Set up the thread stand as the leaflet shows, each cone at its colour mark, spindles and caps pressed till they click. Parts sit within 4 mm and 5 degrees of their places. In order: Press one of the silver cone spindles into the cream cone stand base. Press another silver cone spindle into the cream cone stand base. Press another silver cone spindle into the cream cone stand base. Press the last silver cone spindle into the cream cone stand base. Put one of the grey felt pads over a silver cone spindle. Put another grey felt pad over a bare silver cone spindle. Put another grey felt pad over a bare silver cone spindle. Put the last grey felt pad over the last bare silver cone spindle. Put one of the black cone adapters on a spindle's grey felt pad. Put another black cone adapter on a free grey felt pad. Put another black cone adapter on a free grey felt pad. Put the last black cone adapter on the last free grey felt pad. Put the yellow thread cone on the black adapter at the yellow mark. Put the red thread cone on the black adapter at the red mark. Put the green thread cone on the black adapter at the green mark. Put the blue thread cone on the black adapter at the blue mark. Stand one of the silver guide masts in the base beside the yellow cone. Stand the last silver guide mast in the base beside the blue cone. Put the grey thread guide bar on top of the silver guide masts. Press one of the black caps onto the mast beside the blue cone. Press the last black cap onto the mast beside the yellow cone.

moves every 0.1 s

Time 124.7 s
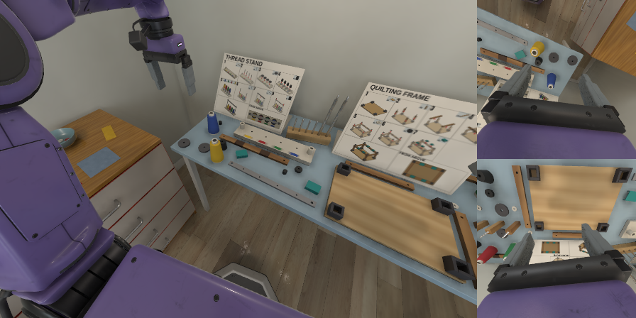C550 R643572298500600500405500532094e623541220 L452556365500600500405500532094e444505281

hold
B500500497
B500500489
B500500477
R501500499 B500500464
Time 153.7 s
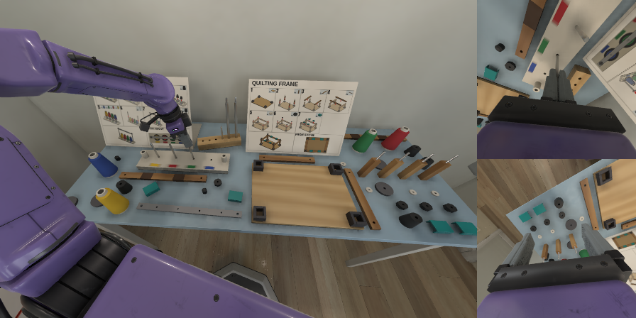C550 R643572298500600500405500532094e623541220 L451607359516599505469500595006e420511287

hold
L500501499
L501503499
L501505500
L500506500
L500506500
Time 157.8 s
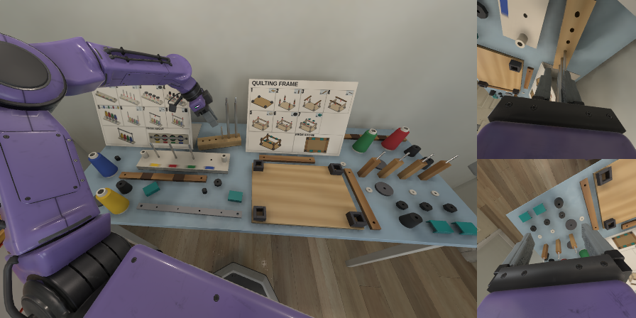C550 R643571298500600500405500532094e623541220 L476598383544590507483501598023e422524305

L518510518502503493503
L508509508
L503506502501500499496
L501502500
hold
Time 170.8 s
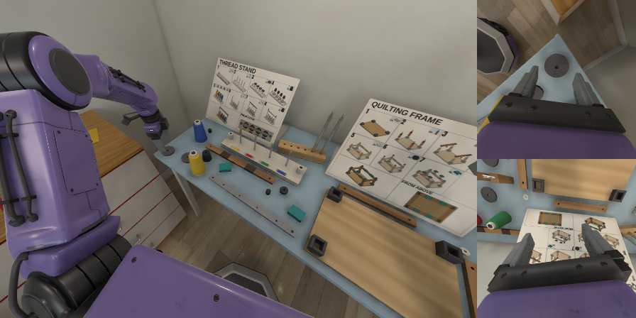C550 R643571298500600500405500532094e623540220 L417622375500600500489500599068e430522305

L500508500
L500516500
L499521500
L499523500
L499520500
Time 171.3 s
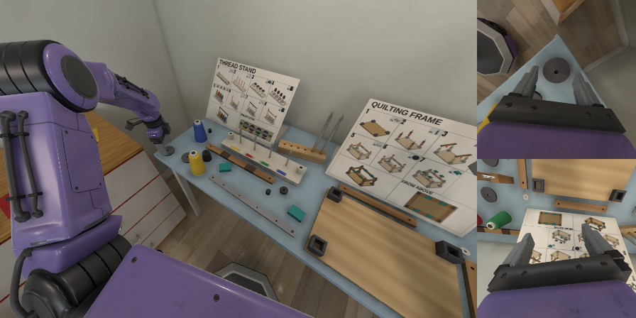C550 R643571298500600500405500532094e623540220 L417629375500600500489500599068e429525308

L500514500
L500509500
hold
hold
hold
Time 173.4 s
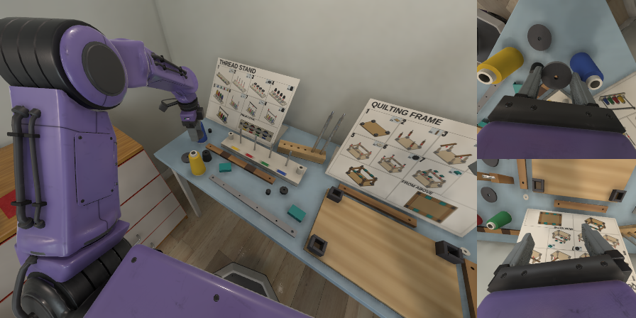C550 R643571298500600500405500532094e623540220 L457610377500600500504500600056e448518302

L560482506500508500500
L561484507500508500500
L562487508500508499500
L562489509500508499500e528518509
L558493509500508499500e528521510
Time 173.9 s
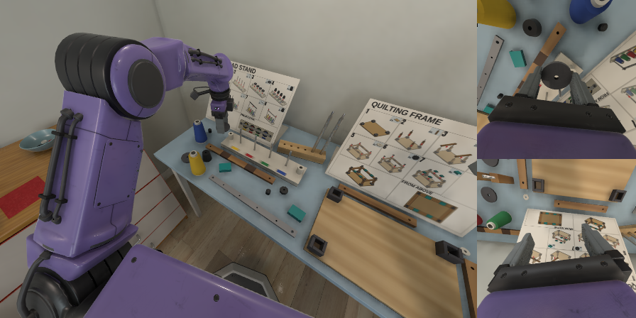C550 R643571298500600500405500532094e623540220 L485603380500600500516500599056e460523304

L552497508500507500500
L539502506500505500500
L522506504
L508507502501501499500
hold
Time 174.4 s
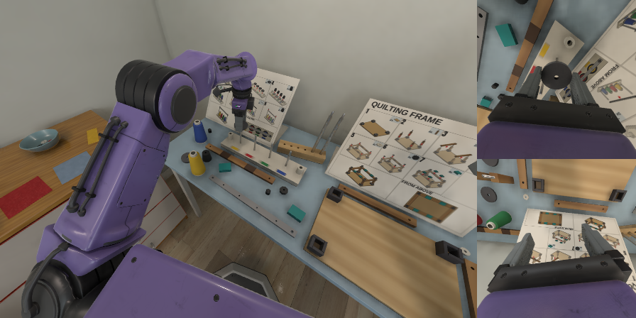C550 R643571298500600500405500532094e623540220 L501603383500600500523500597056e468531308

hold
hold
L500500500
hold
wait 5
L499501500
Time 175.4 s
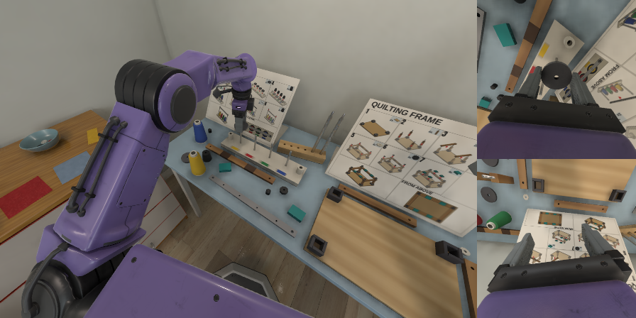C550 R643571298500600500405500532094e623540220 L501604383500600500523500597056e468530308

L499502500
L499505500
L500506500
L500507500
L500506500
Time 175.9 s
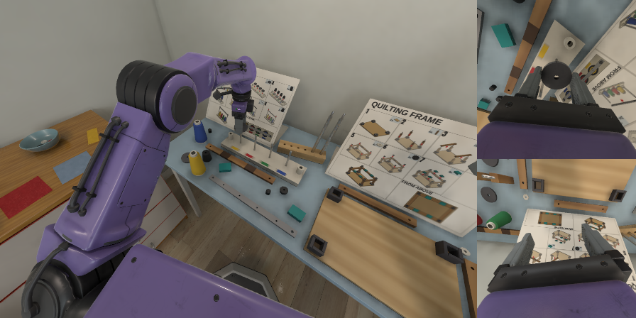C550 R643571298500600500405500532094e623540220 L501606383500600500523500597056e468531308

L500507500
L500505500
hold
L499501500
hold
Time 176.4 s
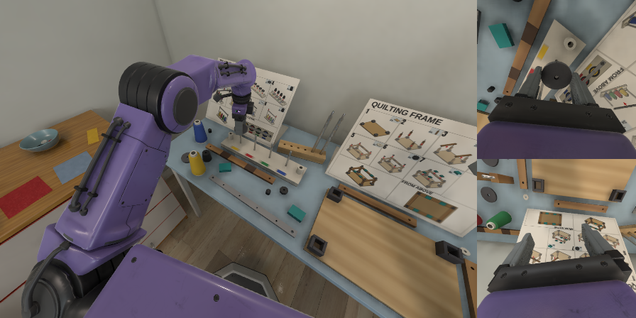C550 R643571298500600500405500532094e623540220 L501608383500600500523500597056e468532308

hold
hold
L500505500
L500511500
L500520500
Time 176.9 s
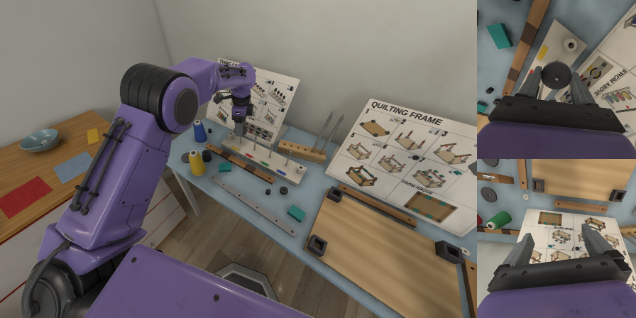C550 R643571298500600500405500532094e623540220 L500610383500600500523500597056e468532309

L500527500
L500532500
L500532500
L500529500
L500524500
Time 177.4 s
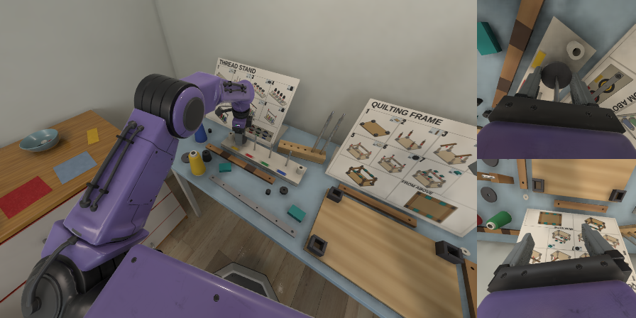C550 R643571298500600500405500532094e623540220 L500623383500600500523500597056e469537311

L500516500
L500510500500500500514
L500504500500500500513
hold
hold
L500498500
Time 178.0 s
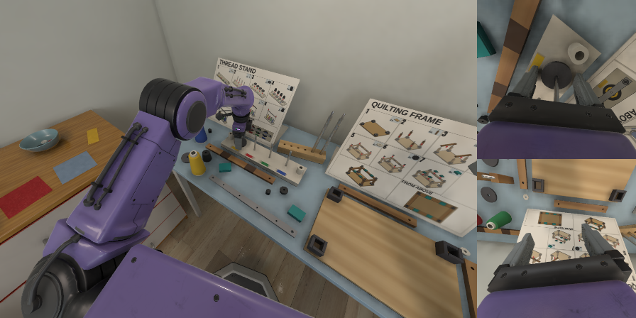C550 R643571298500600500405500532094e623541220 L500628383500600500523500597069e470539313

L499491500
L497482499500501500500
L487472496500502500500
L474468492500503500500
L459473487500506500500
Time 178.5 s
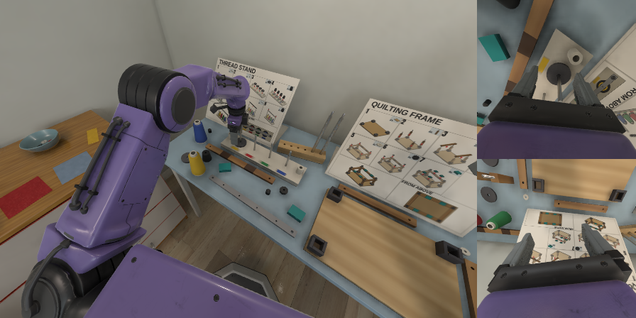C550 R643572298500600500405500532094e623540220 L496619382500600501525500597069e467532310

L448483483499509500503e473467484
L442492481499512500500
L439497481499514500496
L439501481500514500500
L439503481500513501500
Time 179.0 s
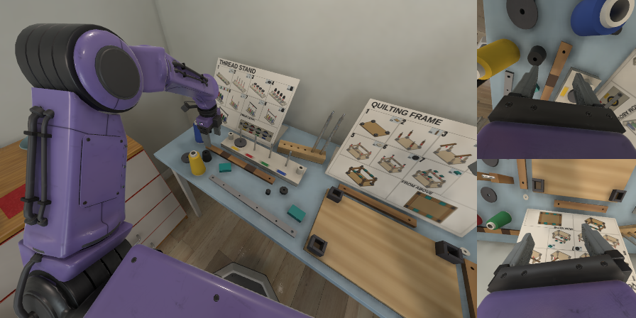C550 R643572298500600500405500532094e623541220 L468615373501600501544499590068e452519303

L440505480499510501500
L441508480499508501500
L447511482499507500500
L456514485500506500500
L471514491
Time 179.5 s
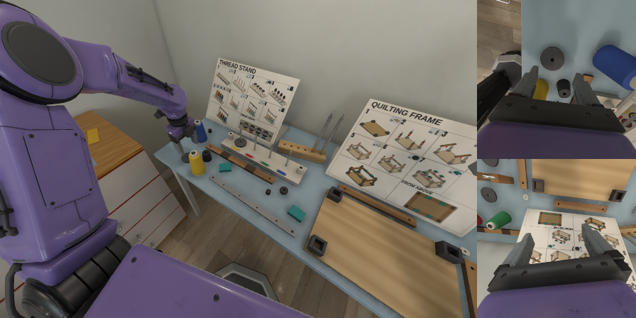C550 R643571298500600500405500532094e624541220 L444619365501600500555499584068e436515298

L485512495
L495508499
hold
hold
hold
L500503500
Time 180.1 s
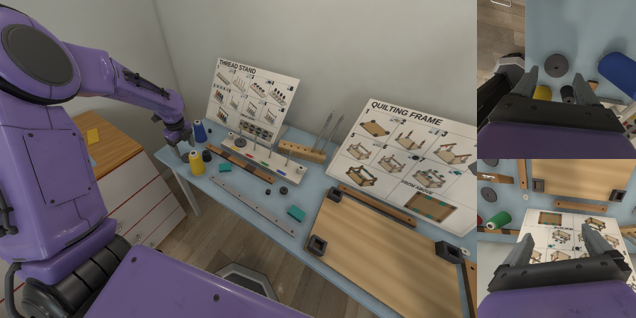C550 R643571298500600500405500532094e623541220 L442622365500600500555500583068e434515299

L500508500
L500516500
L500521500
L499522500e505509511
L500519500
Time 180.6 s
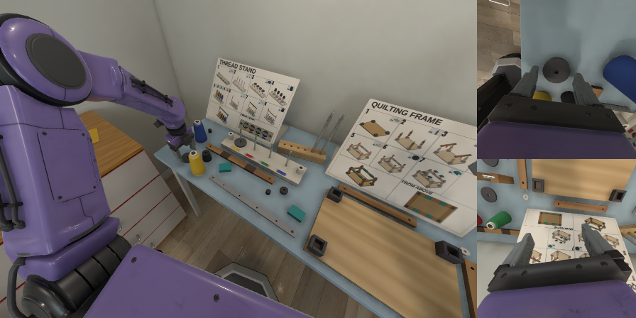C550 R643571298500600500405500532094e623541220 L442628365500600500555500583068e434518302

L500514500
L500509500
hold
hold
L500500500
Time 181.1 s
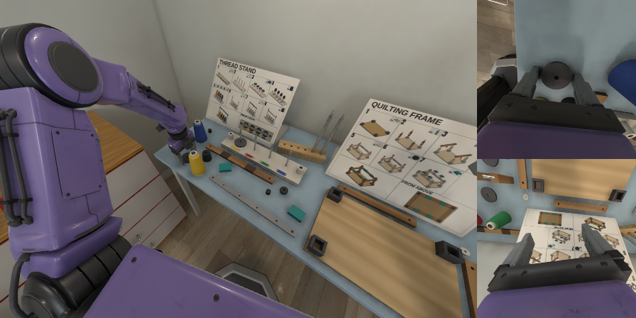C550 R643571298500600500405500532094e623541220 L442633365500600500555500583068e435520304

L500500500500500500460
L500500500500500500460
L500500500500500500460
L500500500500500500490
L501496500500500500490
L502490500500500500490
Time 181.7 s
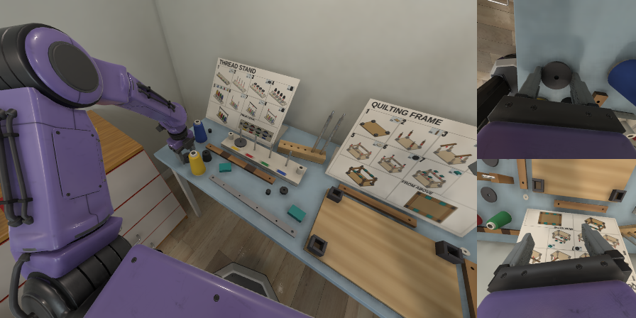C550 R643571298500600500405500532094e623541220 L442633365500600500555500583056e435520304

L508479502
L517468504
L527461507500499500500
L536460508499498500500
L544466507499497500500
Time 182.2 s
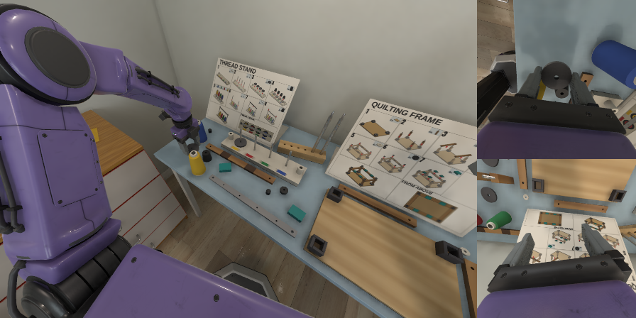C550 R643571298500600500405500532094e623540220 L451619367500600501554499584056e439515300

L550473505499496500500
L554480503500496500500
L556483502500496500500
L557484502500496500500
L557485503500495500500e532506499
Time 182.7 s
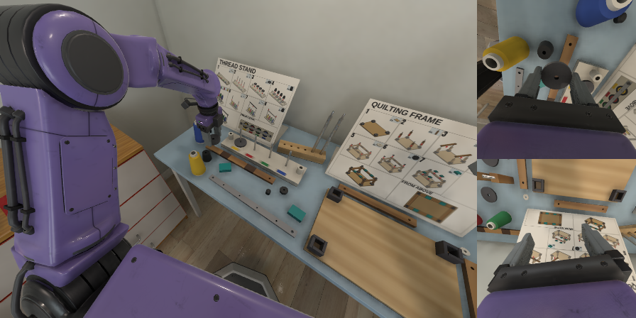C550 R643571298500600500405500532094e623540220 L473610369499600500549500587056e452515298

L557486503500495499500e533509500
L557487504500495499500
L558487505500496499500
L558488505500496500500
L554492505
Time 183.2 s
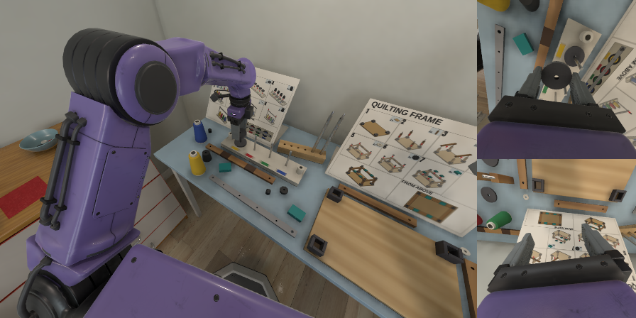C550 R643571298500600500405500532094e623540220 L502602371500600500542501591056e467521300

L547497504501498500500
L535502503
L519506502500499499500
L507506501
L501504501
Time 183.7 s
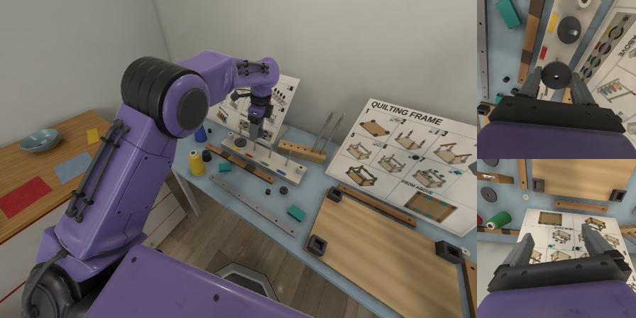C550 R643571298500600500405500532094e623540220 L516603372500600500540501592056e474528303

hold
hold
hold
hold
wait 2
L500501500
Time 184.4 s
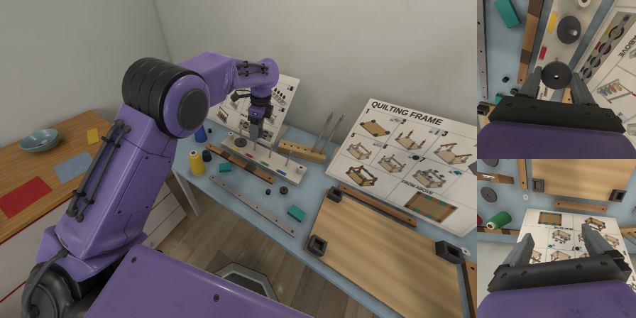C550 R643571298500600500405500532094e623540220 L516604372500600500540500592056e474528303

hold
L499503500
L499504500
L499506500
L500506500
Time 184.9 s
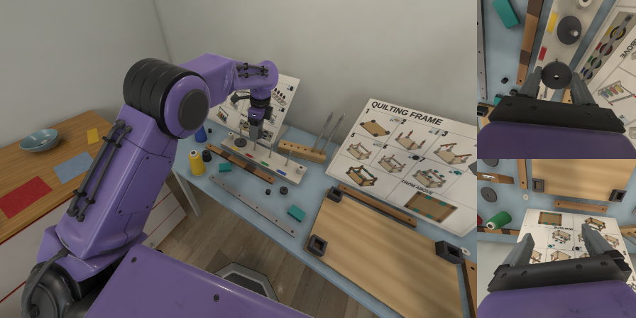C550 R643571298500600500405500532094e623540220 L516605372500600500540500592056e474529303

L500507500
L500507500
L499506500
L499504500
hold
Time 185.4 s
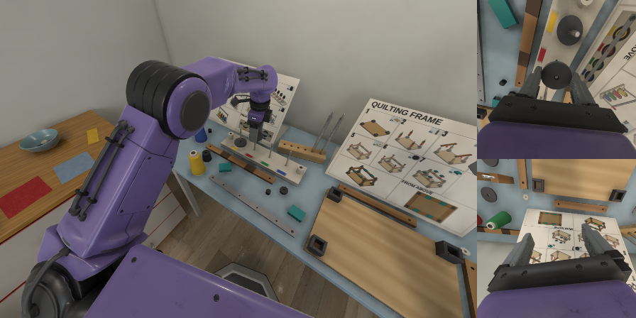C550 R643571298500600500405500532094e623540220 L516608372500600500540500592056e474530303

hold
hold
L500504500
L500511500
L500520500
L500527500
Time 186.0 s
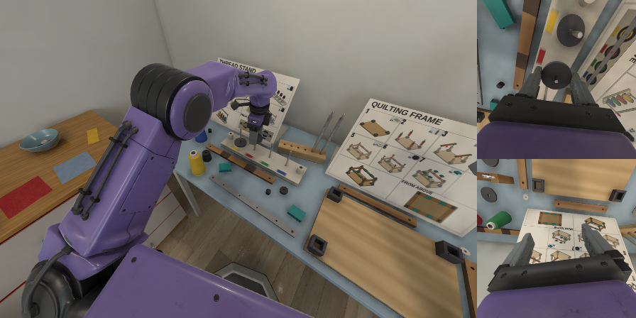C550 R643571298500600500405500532094e623540220 L516613372500600500540501592056e474531304

L500531500
L500532500501500500500
L500529500
L500524499e500509507
L500517499
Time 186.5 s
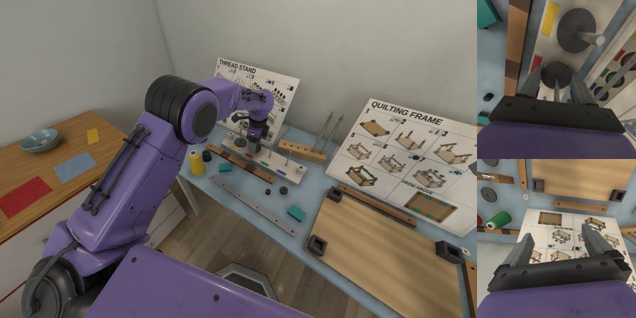C550 R643571298500600500405500532094e623540220 L516626372500600500540500592056e476536307

L500510500500500500514
L500504500500500500513
hold
hold
L499498500
L497493501
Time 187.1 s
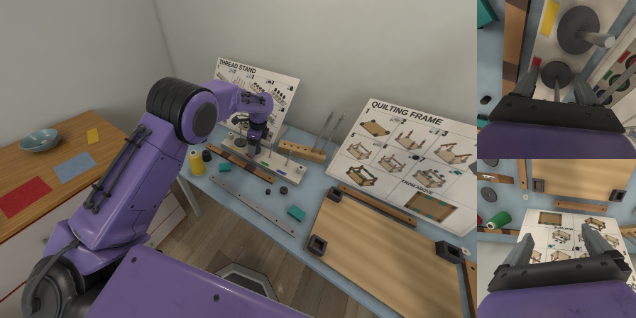C550 R643571298500600500405500532094e623540220 L516628372500600500540500592069e476537308

L494486504
L485477510
L474471517
L465469522
L459470524
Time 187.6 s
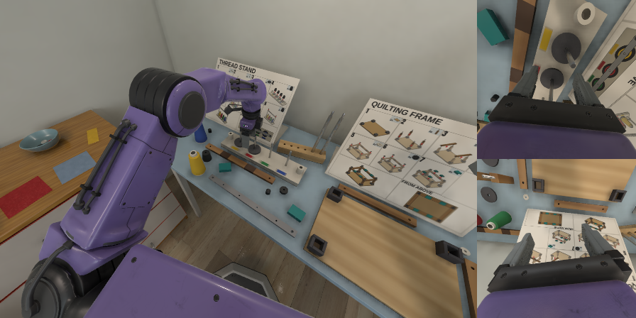C550 R643571298500600500405500532094e623540220 L508618377500600500540500592069e470533309

L456472520
L454474513
L452476501
L451475491
L455474480
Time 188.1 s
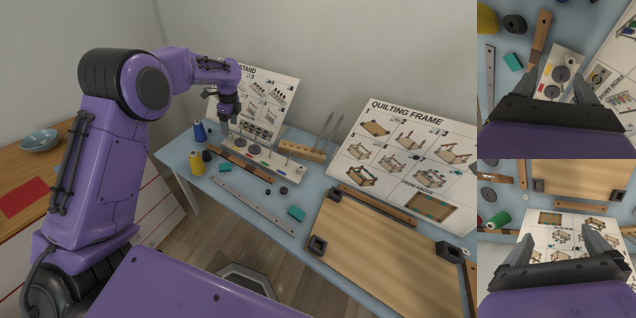C550 R643571298500600500405500532094e623540220 L487605381500600500540500592069e457525307

L462473471
L467472465
L471472463e480469463
L477477468e485476468
L483484476e490484476
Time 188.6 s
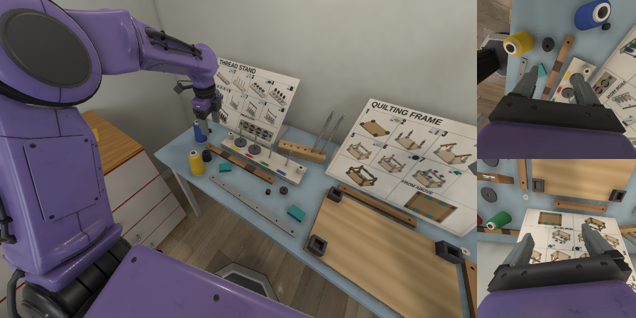C550 R643571298500600500405500532094e623541220 L471593367500600501540499592069e446510292

L491492487
L496497495
hold
hold
hold
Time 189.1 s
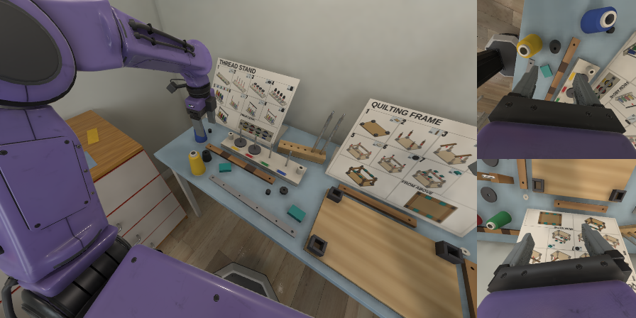C550 R643572298500600500405500532094e623541220 L469591364500600500540500592069e445508288

R500499500 L500499500
R500495500e500496500 L500495500e500496500
R500488500e500489500 L500488500e500489500
R500480500e500480500 L500480500e500481500
R499472499e499474501 L500472500e500476499
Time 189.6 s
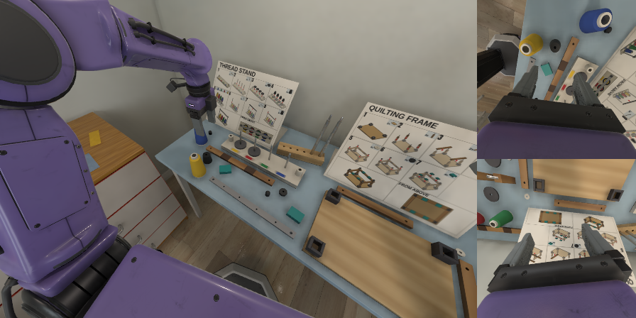C550 R643571298500600500405500532094e623541220 L469591364500600500540500592069e445509288

R499470499e498472501 L500470500e500474499
R500471500e499473501 L500471500e500475499
R500475500e500475500 L500475499e500475500
R500476500e500476500 L500476500e500475500
R500476500e500476500 L500476500e500475500
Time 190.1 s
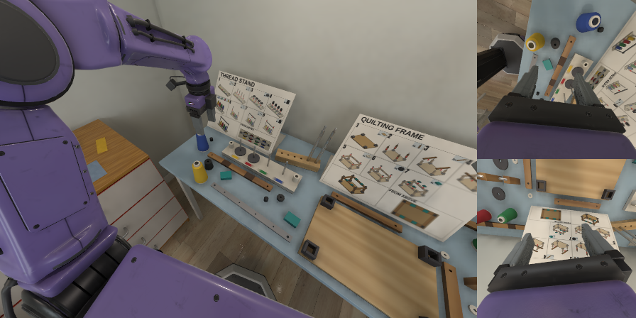C550 R643570298500600500405500532094e623541220 L469589364500600500540500592069e445509288

R500475500e500476500 L500476500e500476500
R500478500e501477500 L500479499e500476501
R500484500e502481499 L500485500e500479502
Le500487502
hold
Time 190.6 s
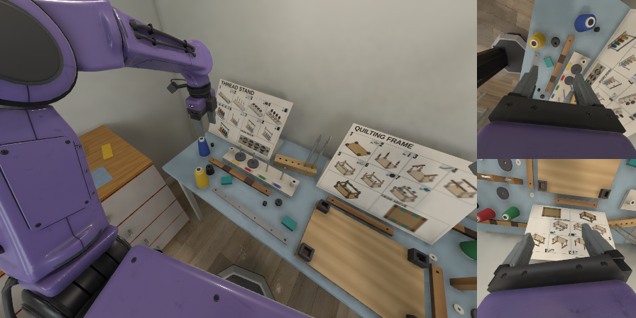C550 R643572298500600500405500532094e623541220 L469592364500600500540500592069e445509289

hold
hold
hold
hold
R500501499500497500500
R502504497500493500500
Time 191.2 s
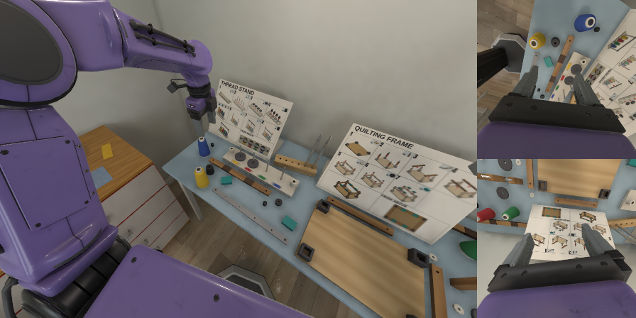C550 R643572298500600500405500531094e623541220 L469591364500600500540500592069e445508289

R504508495500486500500
R506510493500482500496
R506511492500479500500
R506511491500478500500
R507511492500478500500
